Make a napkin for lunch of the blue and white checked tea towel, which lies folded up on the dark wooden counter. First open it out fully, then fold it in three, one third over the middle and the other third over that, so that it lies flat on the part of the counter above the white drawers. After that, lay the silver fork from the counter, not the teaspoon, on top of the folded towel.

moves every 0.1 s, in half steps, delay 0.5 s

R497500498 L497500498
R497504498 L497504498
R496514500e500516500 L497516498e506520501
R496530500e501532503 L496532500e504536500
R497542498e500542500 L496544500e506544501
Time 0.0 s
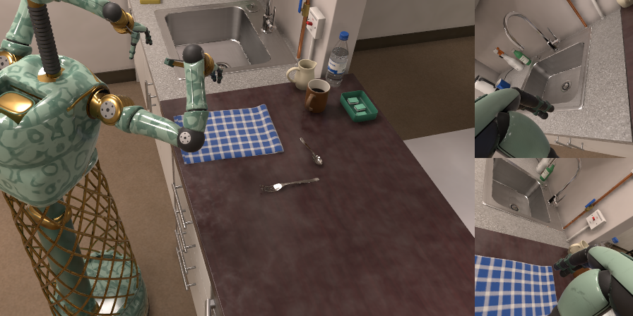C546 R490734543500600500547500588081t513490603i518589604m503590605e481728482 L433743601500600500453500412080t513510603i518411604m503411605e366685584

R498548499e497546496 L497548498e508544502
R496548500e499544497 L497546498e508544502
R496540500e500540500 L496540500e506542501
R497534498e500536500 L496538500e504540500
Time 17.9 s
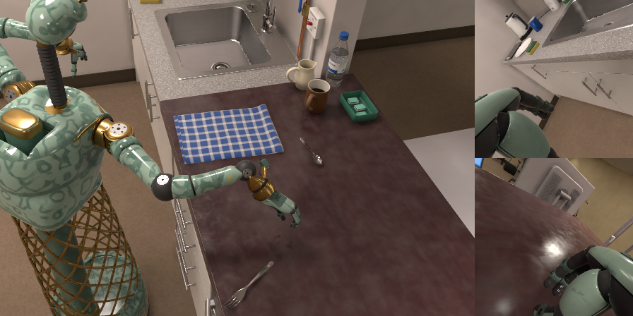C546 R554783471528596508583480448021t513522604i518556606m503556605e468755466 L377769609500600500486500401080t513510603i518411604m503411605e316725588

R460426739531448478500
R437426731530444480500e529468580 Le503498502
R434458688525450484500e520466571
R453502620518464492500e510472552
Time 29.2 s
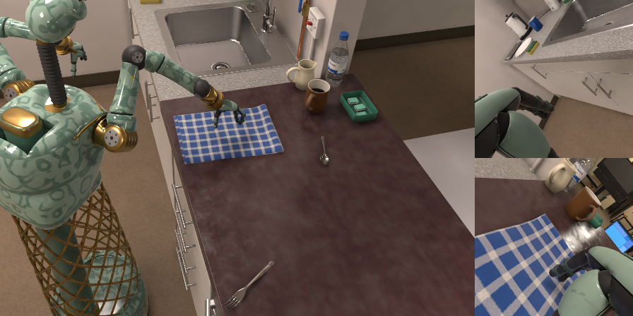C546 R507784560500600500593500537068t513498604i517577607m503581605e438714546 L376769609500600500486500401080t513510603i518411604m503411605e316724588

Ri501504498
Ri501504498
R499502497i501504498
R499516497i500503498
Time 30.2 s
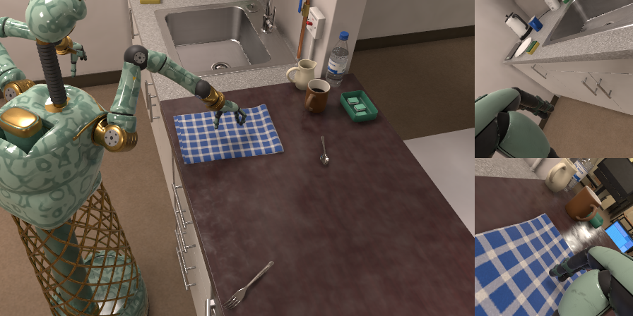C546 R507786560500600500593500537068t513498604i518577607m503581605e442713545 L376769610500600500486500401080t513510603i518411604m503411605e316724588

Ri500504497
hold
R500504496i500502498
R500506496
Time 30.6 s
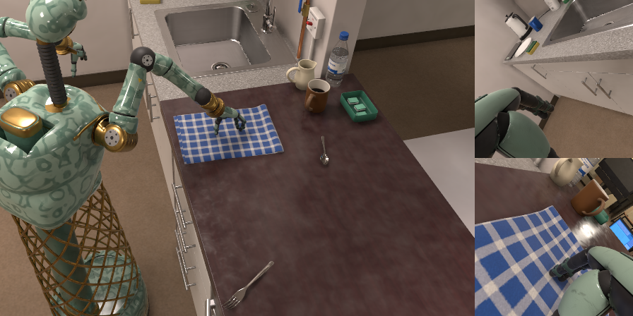C546 R507791560500600500593500537068t513498604i517577607m503581605e444714544 L377769609500600500486500401080t513510603i518411604m503411605e316724588

R499506497
R498504495502498501500
R503504486500490500500
R512504475500480500500
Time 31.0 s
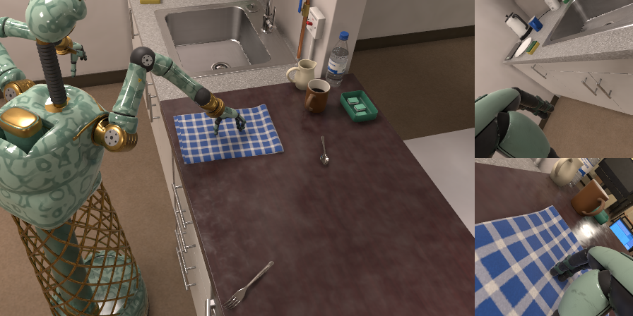C546 R507791560500600500593500537070t513498604i517580605m503581605e444714544 L376769609500600500486500401080t513510603i518411604m503411605e316724588

R515504465500474500500
R519504458500472500500t499500500
R519504458499470502500
R519506458499468502500
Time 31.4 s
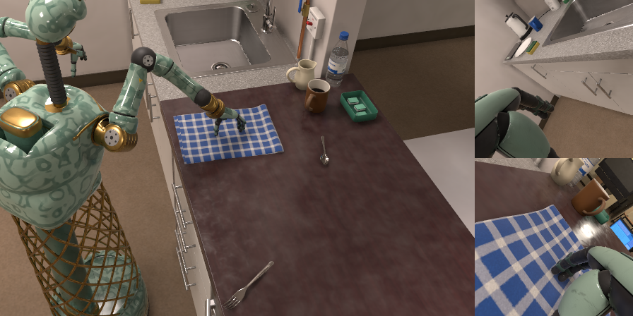C546 R507792560500600500592500539070t513498604i517581605m503581605e446714543 L376769610500600500486500401080t513510603i518411604m503411605e316724588

R519506458500468500500
R518504460500470500500
R518506460499470502500
R515506460499470502500t498500500
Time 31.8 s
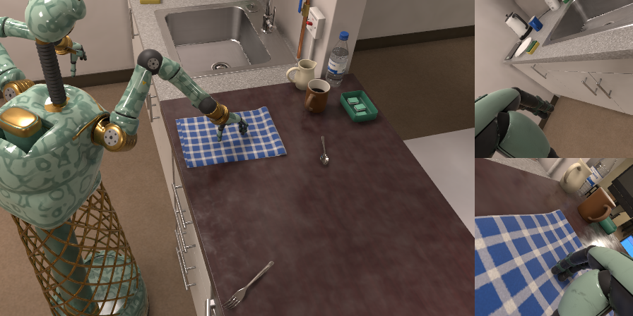C546 R511792553501600500583500556070t513498604i517581605m503581605e454713538 L376769610500600500486500401080t513510603i518411604m503411605e316724588

R514504459497470501500
R514506459497468501500i501499500m500498500
R513506461499468502500m500498501
R511506460499470502500
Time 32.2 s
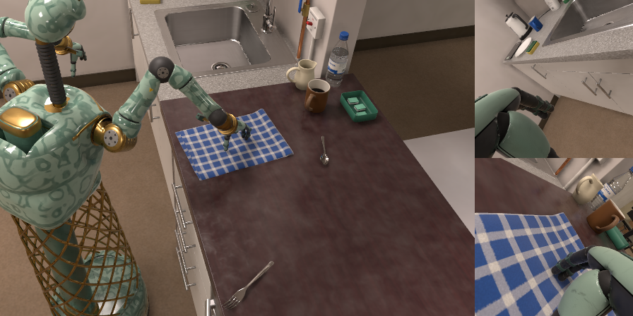C546 R514792545501600501567499574071t513498604i517581605m504581605e462714530 L376769610500600500485500401080t513510603i518411604m503411605e316724589

R511506460499470502500i500499501
R510506462497470501500m500497501
R508506461497470501500m500496500
R505506459497470501500
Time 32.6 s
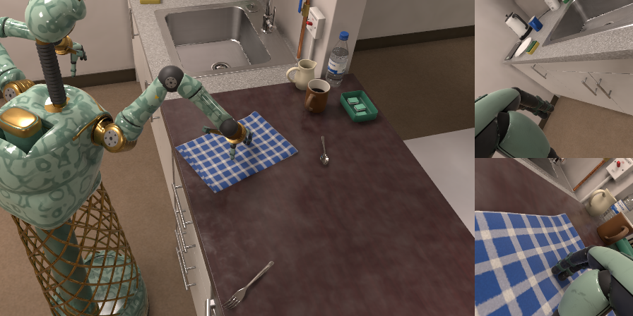C546 R517792537500600500547499588071t513498604i518581605m504582605e469716523 L376769610500600500485500401080t513510603i518411604m503411605e316724589

R503506458497470501500m499495500
R501506457497468501500i500499500
R499506456497468501500m500495501
R497506457499470502500
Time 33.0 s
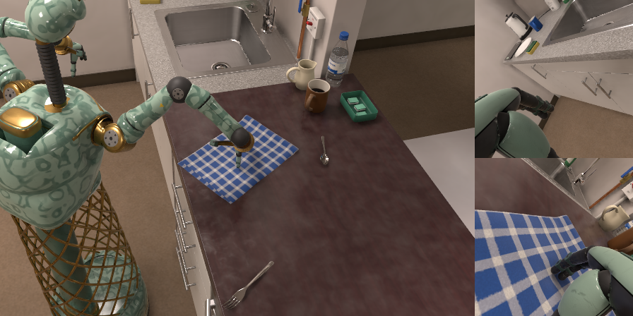C546 R520792530500600501525499597071t512498604i518581606m504583605e474720517 L376769610500600500485500401080t513510603i518411604m503411605e316724589

R497504457499470502500i500499499
R495506456497468501500
R489506457497468501500
R481504455497470501500t500499500i500501500
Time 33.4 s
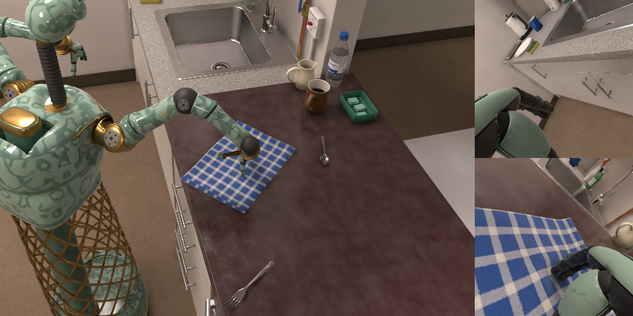C546 R520792521501600501501499600070t512498604i518581606m503582605e478725511 L376769610500600500485500401080t513510603i518411604m503411605e316724589

R476504452496470500500
R472504452496470500500m501497500
R472504459497474501500
R476504468497480501500t501500500m502498500
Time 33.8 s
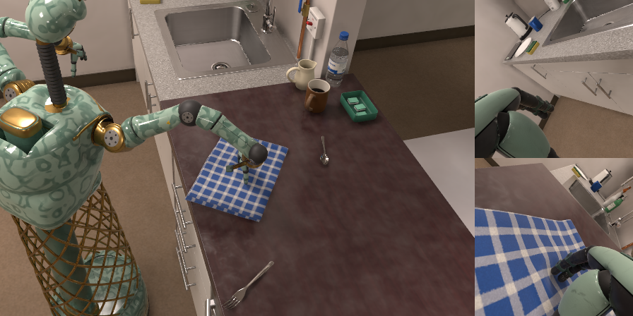C546 R519792513500600501478499597069t512498604i518579605m503580605e481730505 L377769609500600500485500401080t513510603i518411604m503411605e316724589

R485504482497488501500
Rm502499500
Rt502500501m501500501
R497504496
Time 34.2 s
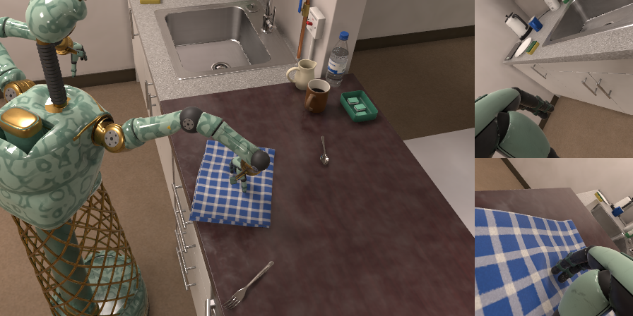C546 R515792503501600501457499590069t512498604i518580605m503579605e481731502 L377769609500600500486500401080t513510603i518411604m503411605e316724589

Rm501501501
hold
Rt501496499i500505500m501506500
R496504495497494501500t501495499m501508500
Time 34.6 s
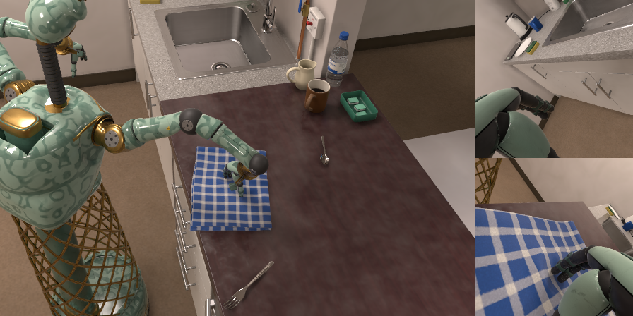C546 R512792501500600501450499587069t512498604i518580605m504578605e481731501 L377769609500600500486500401080t513510603i518411604m503411605e316724589

R495504493497486501500t501494499m501508500
R495504493497484501500m501506500
R494504494497484501500m501505500
R492504493497482501500
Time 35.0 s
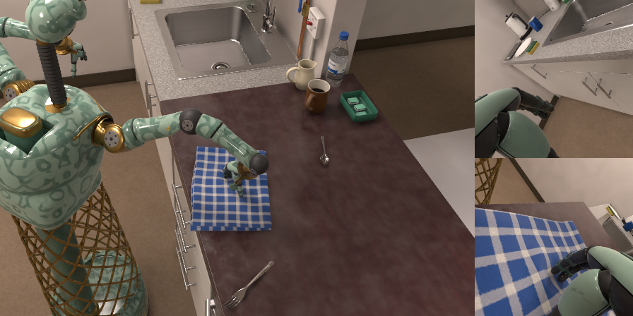C546 R512792501500600501450499587071t513497605i518582605m504580605e481731501 L377769609500600500486500401080t513510603i518411604m503411605e316724589

R491504492497482501500m501502501
R486504492497484498500i500499501
R483504490497484498500m501500501
R484504488497484501500t499500500
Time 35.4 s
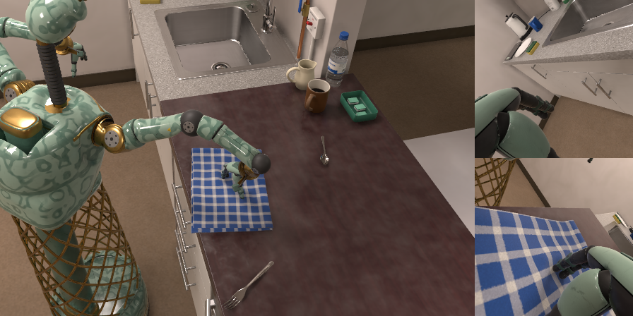C546 R512792499500600500441500581081t514492604i518586605m504587605e482733501 L377769609500600500486500401080t513510603i518411604m503411605e316724589

R484504488497484501500t499503500m501501500
Rt499509502i500496501m500498500
Rt500514503i500492502m500496501
Rt500515503i500491502m500494501
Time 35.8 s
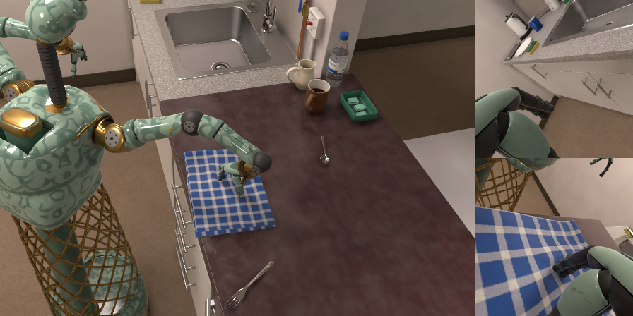C546 R510792498500600500431500573081t514492604i518586605m503588605e482732502 L377769609500600500486500401080t513510603i518411604m503411605e316724589

Rt500511502m501495501
Rt500509501
hold
R499506497t501504500
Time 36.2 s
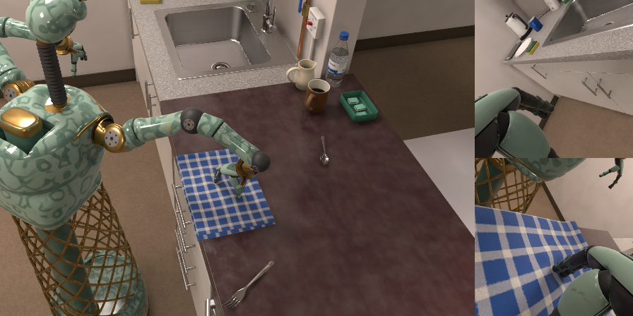C546 R508792497499600500426500568076t513497605i518584606m503588605e481732503 L377769609500600500486500401080t513510603i518411604m503411605e316724589

Ri500498500
Rt501500500i500499500m500499500
Rt500498500i500501500
Rt500496499i500502499m501500500
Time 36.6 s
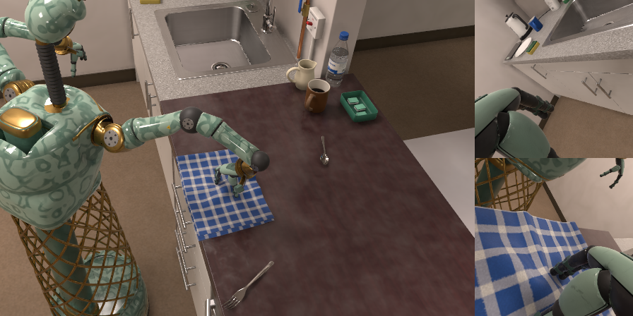C546 R508792497500600499426500568065t512505607i518579607m503585606e481731503 L376769609500600500486500401080t513510603i518411604m503411605e316724589

R499486497t500495499i500503499
R499460497t500496499i500502499
R495450488498506499500t500503500i500500499m500499500
R491456475500516500500t501509501i500497500m500497500
R490472465500522500500t500499499i500504498m499496500
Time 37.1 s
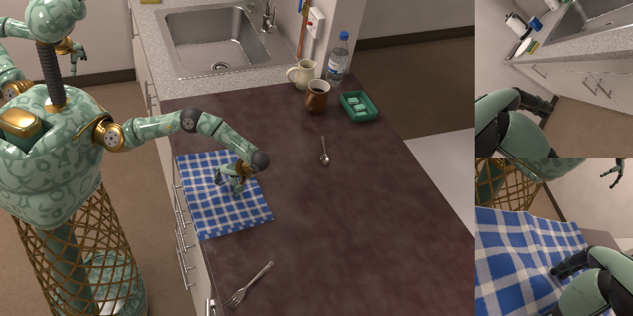C546 R508792497500600499426500567067t512503606i518580607m503585605e481731503 L376769609500600500486500401080t513510603i518411604m503411605e316724589

R493490476500516500500t500504499i500500498m500489500
Rt500503498m500489499
Rt500506499m500489500
R497500501500500500500t500501500i500495499m500495500
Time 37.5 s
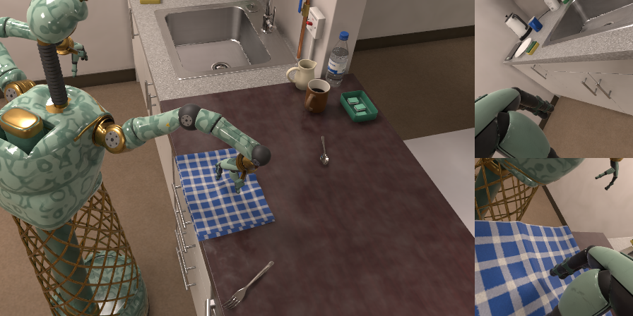C546 R508783494500600499430500572064t513503606i517576608m504584606e479728502 L377769609500600500486500401080t513510603i518411604m503411605e316724589

Rt500500499i500502499m500499500
Rt500506500i500498500m500498500
Rt500502500i500498500
Ri500496500
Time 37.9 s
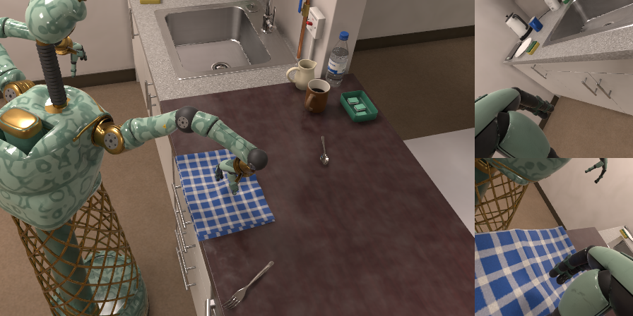C546 R507782491500600500436500576053t513508605i517575606m504572605e479727500 L377769609500600500486500401080t513510603i518411604m503411605e316724589

R497500496500502500500i500496500
R495500484500510500500i500501500
R492500470500520500500t500505500i500498500m500498500
R489498457500528500500t500499500m499500500
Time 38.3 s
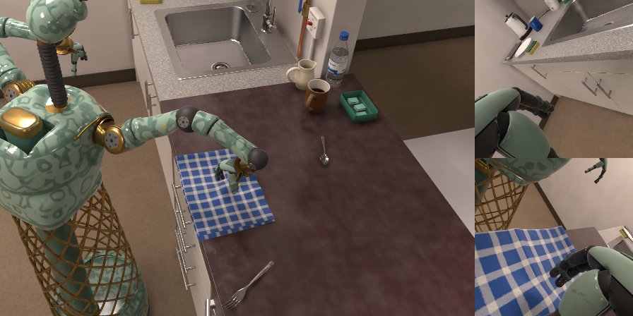C546 R507781491500600500436500577047t513511605i517574606m504569605e479727500 L377769609500600500486500401080t513510603i518411604m503411605e316724589

R487498449501534498500t500499500m500501500e499508477
R486500447499536497500m500501500
R485502446498534499500
R485506446500534500500e500516472
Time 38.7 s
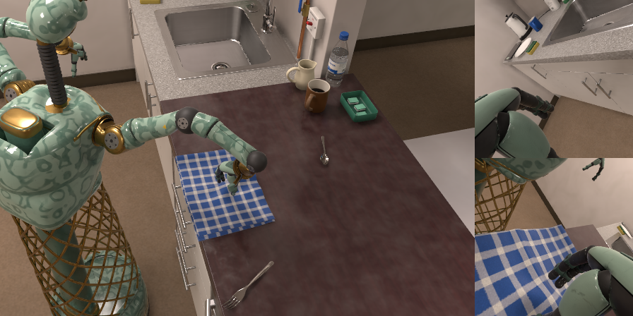C546 R507782488499600500442500581046t513511605i517571606m504568605e478727497 L377769609500600500486500401080t513510603i518411604m503411605e316724589

R483510449500532500500e501520473
R483510456497526501500
R487508470499518502500
R493504484500508500500
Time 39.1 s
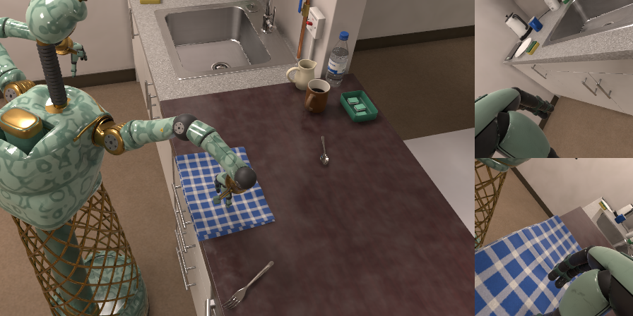C546 R504782476500600500466500594046t513510605i517569606m503569605e477729491 L377769609500600500486500401080t513510603i518411604m503411605e316725589

R496500495
hold
hold
hold
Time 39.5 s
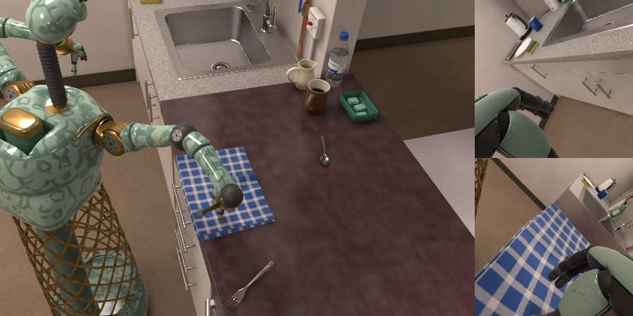C546 R502784467500600500486500599046t513510605i517569606m503569605e477732486 L377769609500600500486500401080t513510603i518411604m503411605e316725589

hold
R496500500
R493500501
hold
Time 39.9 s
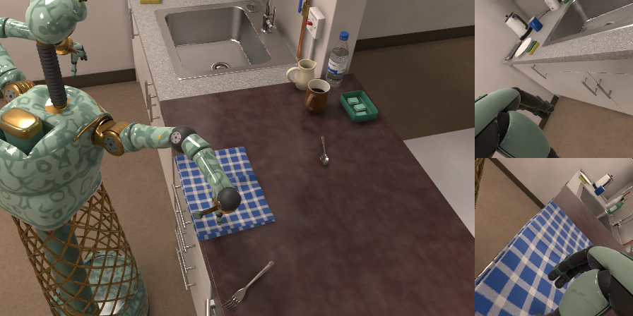C546 R501784466500600500486500599046t513510605i517569606m503569605e477732486 L377769609500600500486500401080t513510603i518411604m503411605e316725589

hold
R498502499
R499514497
R497528496502500501500e511524497
R497530496503500499500e513528498
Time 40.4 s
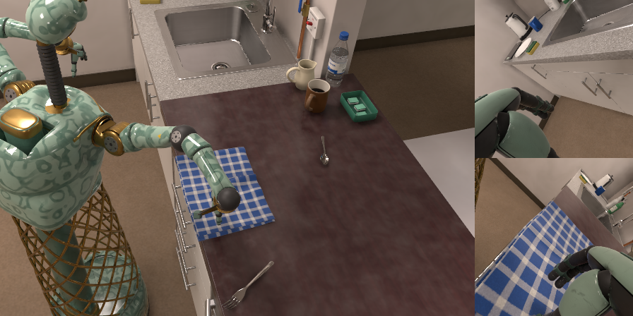C546 R501784466500600500486500599046t513510605i517569606m503569605e477732486 L377769609500600500486500401080t513510603i518411604m503411605e316725589

R497526496e510522499
R497520498
R496518500500500500500
hold
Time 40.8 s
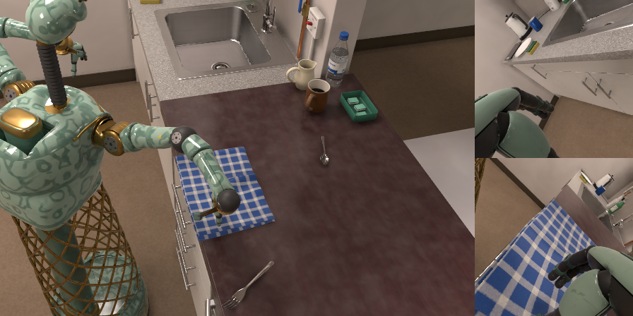C546 R501787466499600501486499599046t513510605i517569606m503569605e478734486 L377769609500600500486500401080t513510603i518411604m503411605e316725589

hold
hold
hold
Rt501505500i500495500m500495500
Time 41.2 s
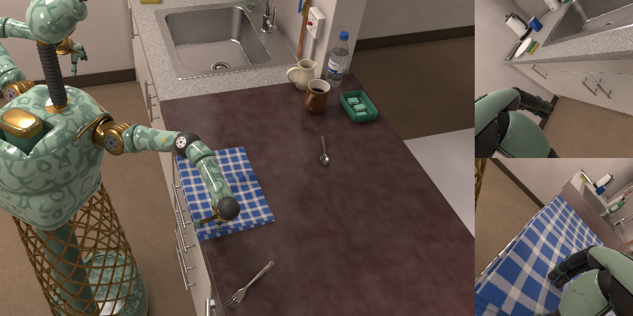C546 R501792466500600501486499599046t512510605i517569606m503569605e479737486 L377769609500600500486500401080t513510603i518411604m503411605e316724589

hold
Rm500495500
Rt501505500i500495500m500495500
R498504499i500494500m500495500
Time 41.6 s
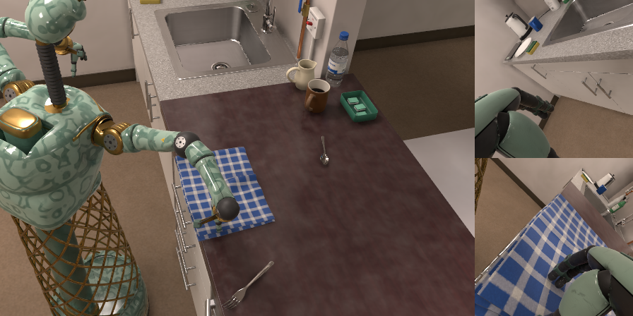C546 R501792466500600501486499599047t512509605i517569606m503569605e479737486 L377769609500600500486500401080t513510603i518411604m503411605e317724589

Rt501500500m500495500
Ri500494500m500495500
Ri500494500m500495500
Ri500493500m500495500
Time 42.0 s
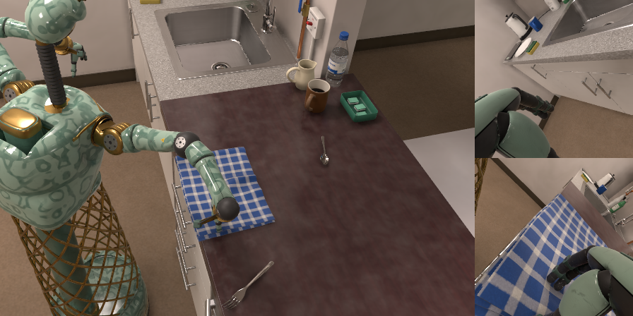C546 R501792466500600501486499599040t512511605i517564606m503563605e479737486 L377769609500600500486500401080t513510603i518411604m503411605e317724589

Ri500493500m500495500
Ri500492499m500495500
Ri500491499m500495500
Ri500492499m500495500
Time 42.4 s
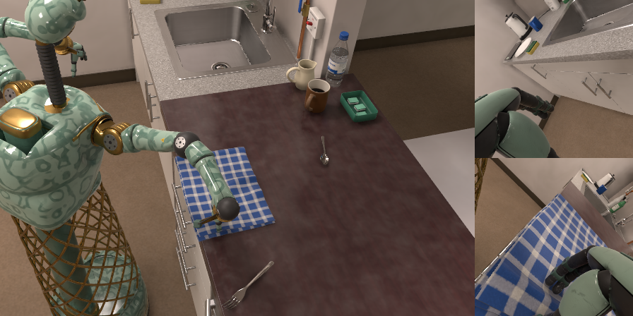C546 R501792466500600501486499599036t512510605i517559606m503558605e479738486 L377769610500600500486500401080t513510603i518411604m503411605e317724589

Ri500493500m500494500
Ri500493500m500494500
Ri500493499m500494500
Ri500491498m500494500
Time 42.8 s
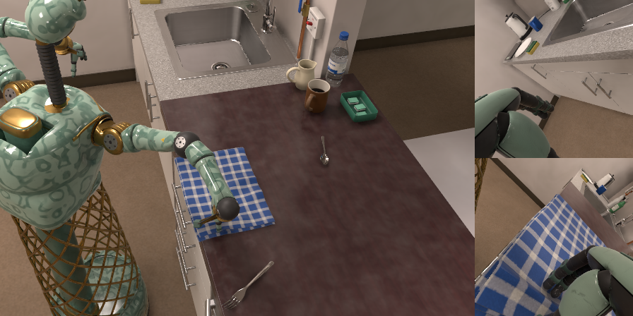C546 R501792466500600501486499599030t512510605i517552606m503552605e479738485 L377769609500600500486500401080t513510603i518411604m503411605e316724589

Ri500492498m500494500
Rm500494499
Rt501520497i499492496m500495497
Rt503535491i498485492m501491494
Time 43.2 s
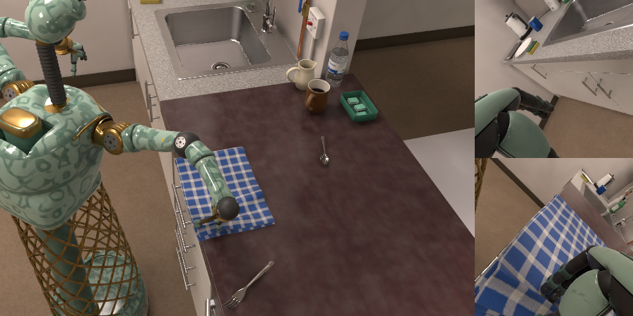C546 R501792466500600501486499599023t512510605i518546607m503545606e479738485 L377769609500600500486500401080t513510603i518411604m503411605e316724589

Rt505544483i497480486m502487492
Rt505536484i497482487
Rt505534484
Rt505534484m501493496
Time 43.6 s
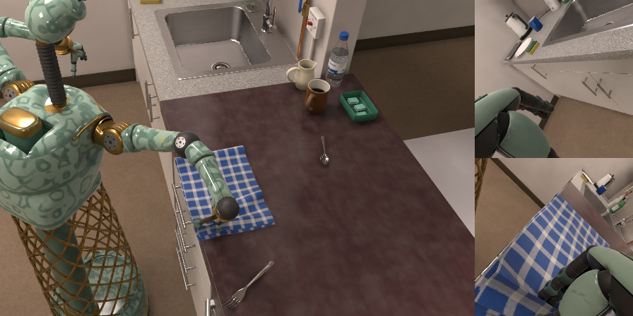C546 R501792466500600501486499599013t512512604i517536603m503539605e479738485 L377769609500600500486500401080t513510603i518411604m503411605e316724589

hold
Rt505535483
hold
R497496505
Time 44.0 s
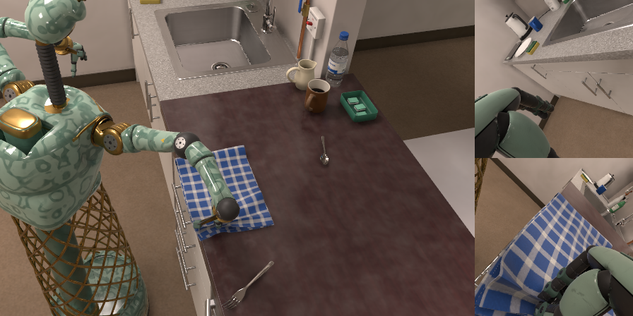C546 R501792466500600501486499599000t512524603i517534603m504533602e479738485 L377769609500600500486500401080t513510603i518411604m503411605e317724589

R497480514500498500500m501492495
R495462525t505535482
R491446532498496499500
R490442534
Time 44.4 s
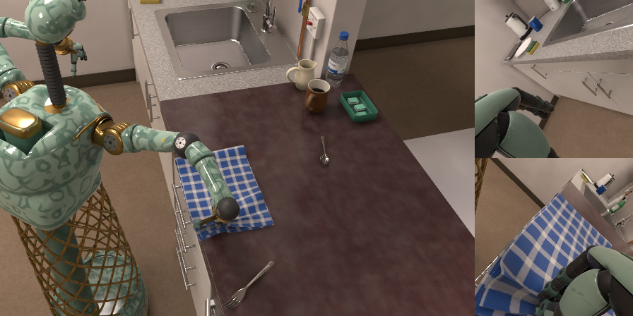C546 R501792466500600501486499599000t513525603i517535603m504533602e479738485 L377769609500600500486500401080t513510603i518411604m503411605e317724589

R490448531500496500500
R493464521
R495486509
hold
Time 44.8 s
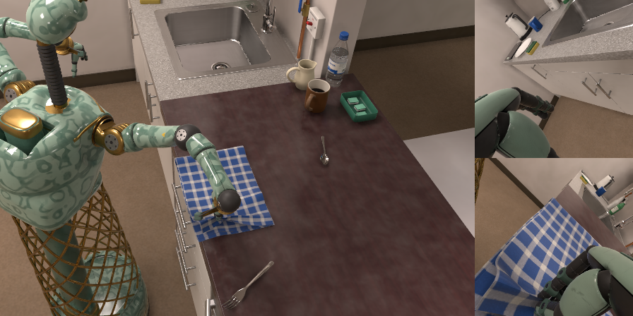C546 R501784471500600500484500599000t513526603i517536603m504534603e479731492 L377769609500600500486500401080t513510603i518411604m503411605e316724589

hold
R498500499
hold
hold
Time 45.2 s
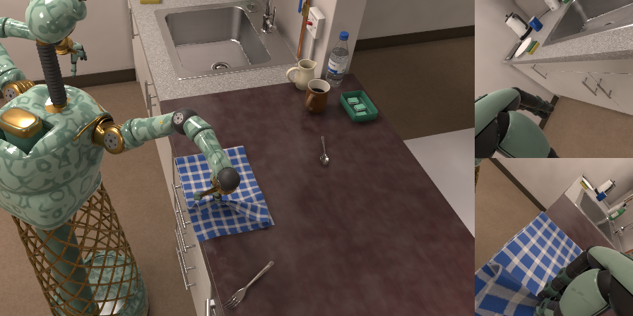C546 R500776476500600500482500598000t513526603i517536603m504534603e477726496 L377769609500600500486500401080t513510603i518411604m503411605e316724589

hold
R497522494500504500500
R494542490500506500500
R496546491500504500500
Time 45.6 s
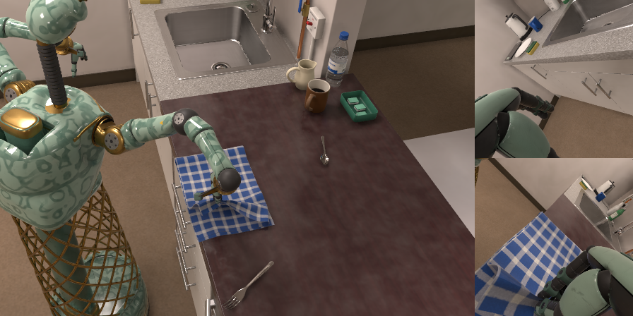C546 R500777476500600500482500598000t513526603i517536603m504534603e478726496 L377769609500600500485500401080t513510603i518411604m503411605e316724589

R497542494500504500500
R495536497
R496530500t504534483i496480486
R497518496t503528489i498487492m500498497
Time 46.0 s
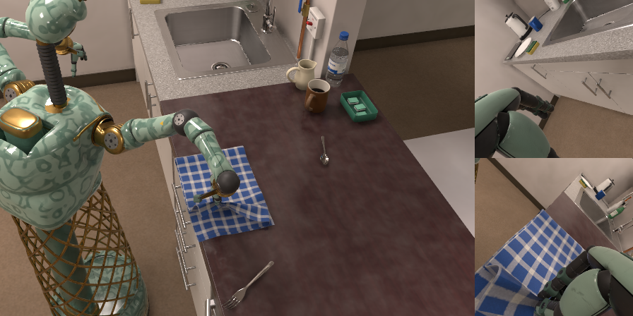C546 R500781475500600500485500599000t513526603i517536603m504534603e478728496 L377769609500600500486500401080t513510603i518411604m503411605e316724589

R498506492t501516497i500501499m500507501
R498500487t500498501i501518502m499521502
R501498487t500502501i500512502m499513502
R501498487t500491501i499519500m499516501
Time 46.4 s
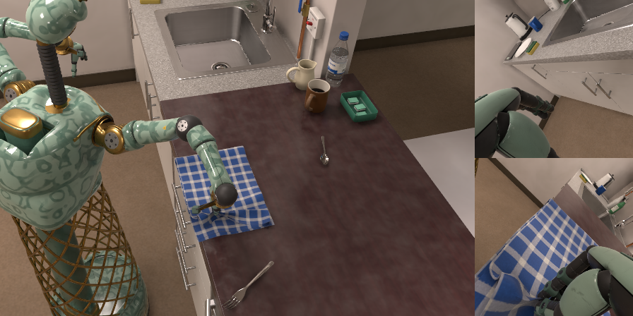C546 R500790474500600500486500599000t513526603i517536603m504534603e480731495 L377769609500600500486500401080t513510603i518411604m503411605e316724589

R499498486t500497500i499506500m499505500
R499496486t500490500i500510500m500510500
R498492487t500485500i500513500m500514500
R499488486
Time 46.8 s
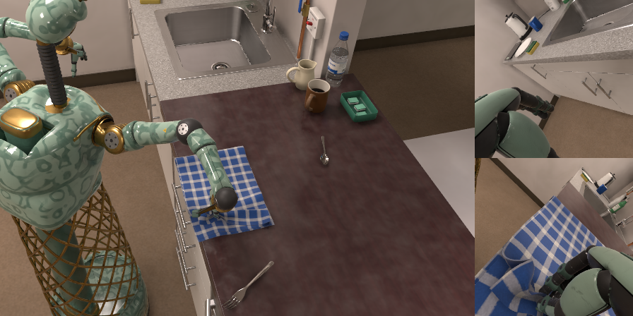C546 R500791472500600500486500599008t513528604i518548605m504549605e480733493 L377769609500600500486500401080t513510603i518411604m503411605e316724589

R501484487t500491500
R501484489
R499484493
hold
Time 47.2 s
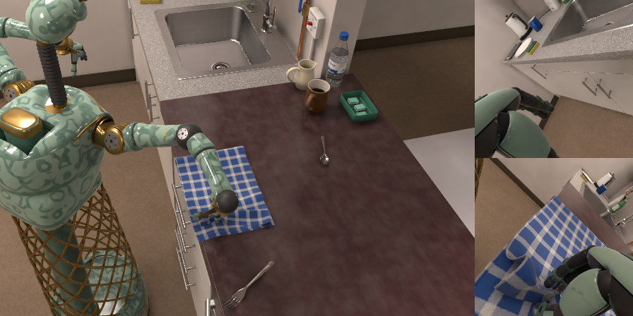C546 R500790469500600500486500599029t513519605i518561605m503561605e480734490 L377769609500600500486500401080t513510603i518411604m503411605e316724589

R497498498
hold
hold
R497514498
